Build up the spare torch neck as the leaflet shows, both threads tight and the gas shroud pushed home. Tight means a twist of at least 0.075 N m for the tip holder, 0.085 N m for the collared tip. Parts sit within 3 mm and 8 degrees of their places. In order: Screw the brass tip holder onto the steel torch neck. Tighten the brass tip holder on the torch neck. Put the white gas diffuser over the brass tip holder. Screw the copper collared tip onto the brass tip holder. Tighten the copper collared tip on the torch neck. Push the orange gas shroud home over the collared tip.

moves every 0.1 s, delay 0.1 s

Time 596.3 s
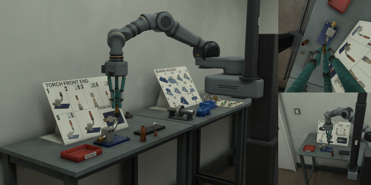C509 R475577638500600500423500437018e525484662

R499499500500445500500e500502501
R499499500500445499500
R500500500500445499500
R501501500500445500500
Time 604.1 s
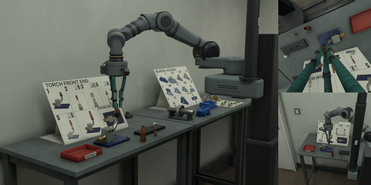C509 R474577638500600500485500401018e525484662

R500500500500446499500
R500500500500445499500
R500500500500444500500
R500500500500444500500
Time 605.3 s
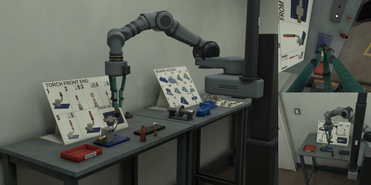C509 R474577638500600500594500534018e525483662

hold
hold
hold
hold
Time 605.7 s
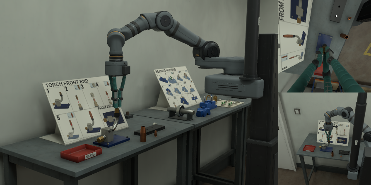C509 R475577639500600500594500534011e525483662

hold
hold
hold
R500500500500512500500
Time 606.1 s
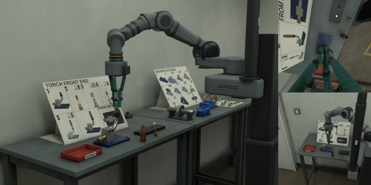C509 R475577639500600500594500534011e525483662

R500500500500534501500
R500500500500549501500e500503501
R500500500500554500500
R500500500500555500500
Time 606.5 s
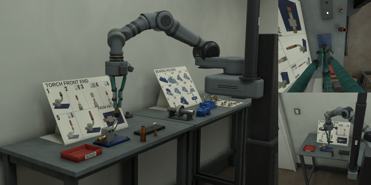C509 R475577639500600500600500490010e525483662

R500500500500555500500
R500500500500554500500
R500500500500555500500
R500500500500555500500
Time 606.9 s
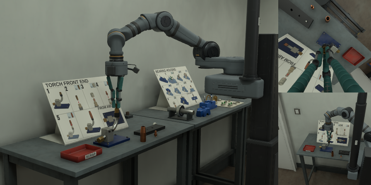C509 R475577639500600500560500420010e525483662

R500500500500555500500
R500500500500555500500
R500500500500555500500e499504501
R500500500501554500500
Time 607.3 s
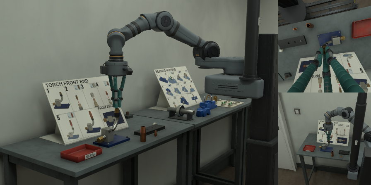C509 R475577639500600500481500402010e525483662

R500500500500554500500
R500500500500555500500
R500500500501555500500
R500500500501555500500
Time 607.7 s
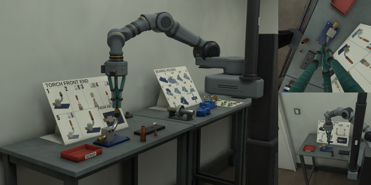C509 R475577639500600500415500447010e525484662

R500500500500555500500
R500500500500552500500
R499500500500546500500e499505501
R500500500500538500500
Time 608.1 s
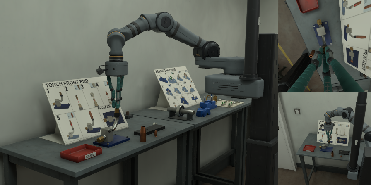C509 R475577639500600500403500525011e525484662

R500500500500529500500
R500500500500522500500
R500500500500517500500
R500500500500512500500
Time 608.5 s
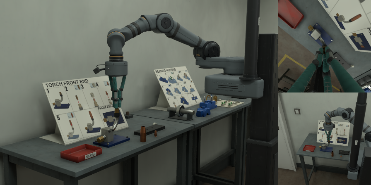C509 R475577639500600500424500565011e525485663

hold
hold
hold
R500500500500500500511
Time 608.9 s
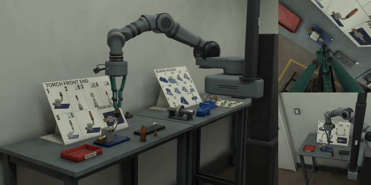C509 R475577639500600500432500573010e525485663

hold
hold
hold
hold
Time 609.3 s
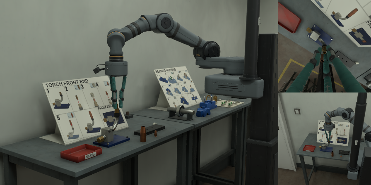C509 R475577639500600500432500573022e525485663

hold
R500496500500500500524
R500488500
R505483507498498500500
R513482519494497500500
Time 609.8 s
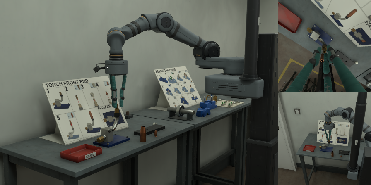C509 R475575639500600500432500573028e526484663

R522486532491496500500
R528493540488495500500
R530501542487495500500
R529507541486496500500
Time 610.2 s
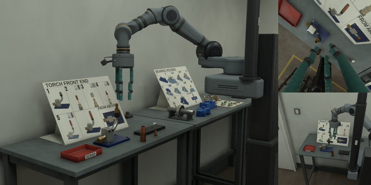C509 R483569651500599488427508568046e535475678

R529513540486496499500
R528518540486495500500
R527521539486495501500
R527523538486496501500
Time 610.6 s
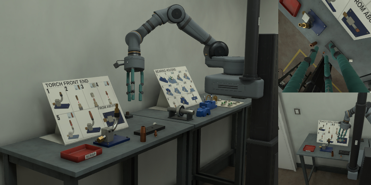C509 R495574668500595468423520560046e544473699

R527524537486496501500e509521543
R526526537486496501500e509527544
R525527536487496502500
R525527535487496502500
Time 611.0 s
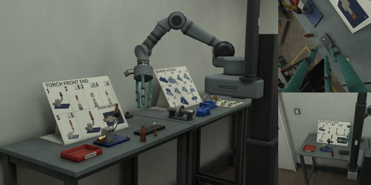C509 R507585685501586449419530550046e549481717

R525528534487496502500
R524528533487497503500
R523526531489497503500
R519521526491498502500
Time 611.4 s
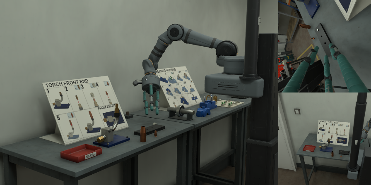C509 R517597700502574433415536538046e551496736

R513516519493498502500
R508511512496499501500
R504506506498499500500
R502502502
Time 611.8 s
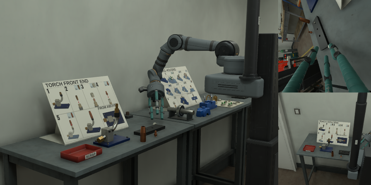C509 R524604709502566425413538532046e553508747

hold
hold
hold
hold
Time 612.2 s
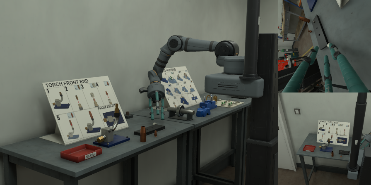C509 R524605709502566425413538531046e553509747

R499500500500505494500
R499500500501512486500
R498501501501520476500
R497501501501527467500
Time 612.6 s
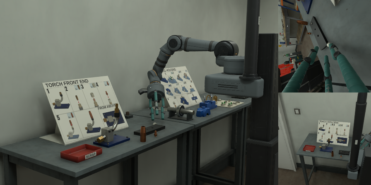C509 R524605709502566425424550541046e553509747

R496501501502530462500
R496501501503531460500
R496501501503532460500
R496501501503532460500e495503498
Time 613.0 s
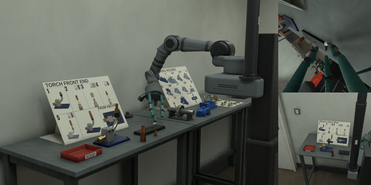C509 R522605710506566425487575565046e548509747

R497501501504531461500
R497500500504531462500
R497500500504527466500
R497501500504522472500
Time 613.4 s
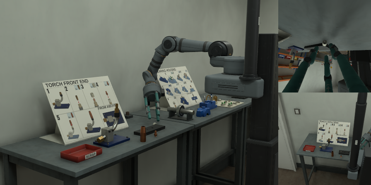C509 R521605710509566425557558558046e545510747

R498501501503515480500
R499500501502509488500
hold
R500500500500501499500
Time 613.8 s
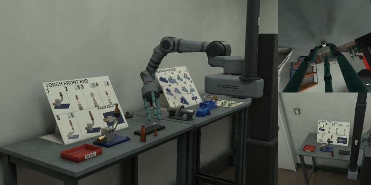C509 R520606711511566426581538545046e543511746

hold
hold
hold
R500505495500499500493
R500510491500497500500
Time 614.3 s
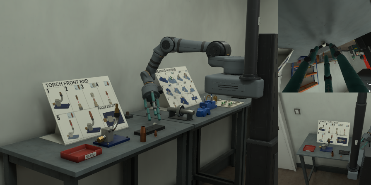C509 R520606711511566425581538545046e543511746

R500513489500497500500
R501513491
R501511493
R502508495500500500461
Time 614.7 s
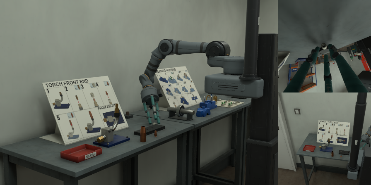C509 R520611706514566426580537548039e540514744

R500504498
hold
R501501499500499500500
hold
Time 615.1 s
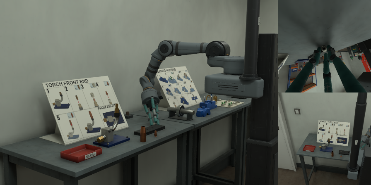C509 R520613705513566426580538547024e540516744

R500500500
hold
hold
R500499500
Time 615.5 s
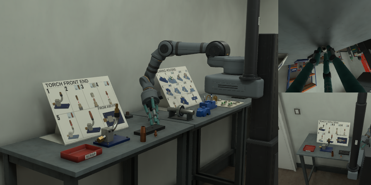C509 R521613705514566426579538548023e540516744

R500491499
R498483497500499503500
R491475487501491515500
R484471474500482528500
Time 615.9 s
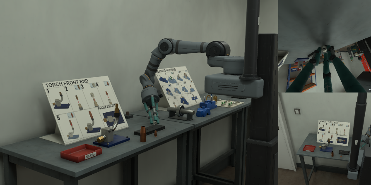C509 R520609705513566426578539549023e540512743

R478472466502476536500e507464472
R475474463503473541500
R474475462504471542500
R474476463506471541500
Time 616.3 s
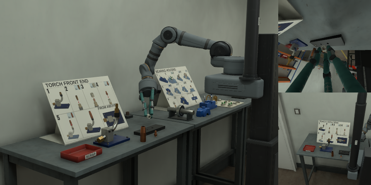C509 R511597691501572431530566569023e543496732

R474477462508471540500
R474476462510471540500
R474475463512470539500e521485469
R474475463514470539500
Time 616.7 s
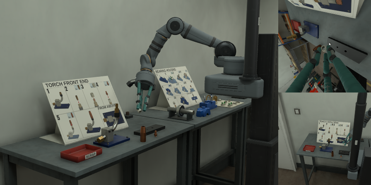C509 R500587674485576437458553574023e549485717

R474476463515470537500
R474477464516471536500
R476479469515475531500
R481482474514479525500
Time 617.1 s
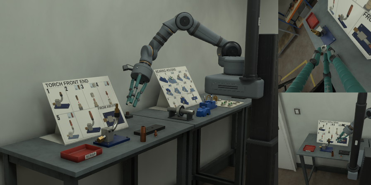C509 R489576658469577444413500549023e556481704

R487488482510486517500
R492493489506492510500
R496496496503496505500
hold
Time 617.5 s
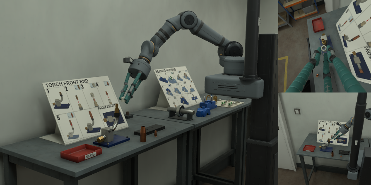C509 R483571649460576448408469525023e559480698

hold
R500501500
hold
hold
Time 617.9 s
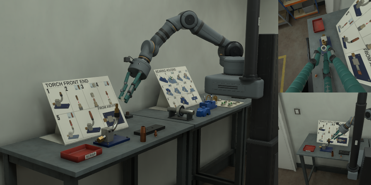C509 R483570649460576448409467524023e559480698

hold
R495499494
R490498488
R486499483
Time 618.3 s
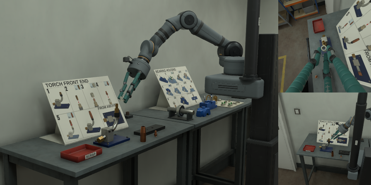C509 R482570647460575448408468524023e558480697

R485499481
R490502486499500501500
R495506494
R498507498
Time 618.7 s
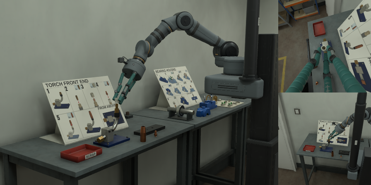C509 R477571641460575448408468524023e553481693

R499507499
R500506499
R500507500
hold
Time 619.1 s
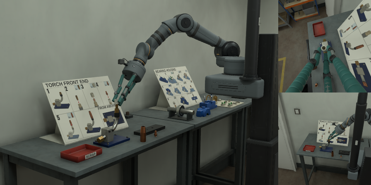C509 R476572641459574447409467524023e553483693

hold
R500504499
R500501499
R499496500
